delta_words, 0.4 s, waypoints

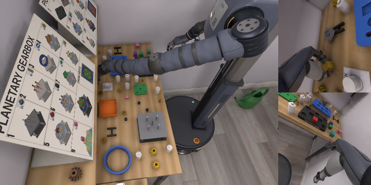R 292 856 937, 1 100 0, -100 1 9, 96, tips 15 -12 123, 21 106 124, 4 106 125, -13 107 122, -28 104 102. L -259 881 672, -26 93 -26, 71 0 -70, 26, tips 15 -27 125, 23 -68 125, 6 -68 126, -10 -41 66, -21 -39 59. Base. Camera 1710, 2 83 56, 100 -3 0

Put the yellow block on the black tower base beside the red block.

R right 0t500500500i500500500m500500500r500500500 L down 4 tipaway 0 close 18t501488496i500505499m500506498r500500499l500500499 B500500500
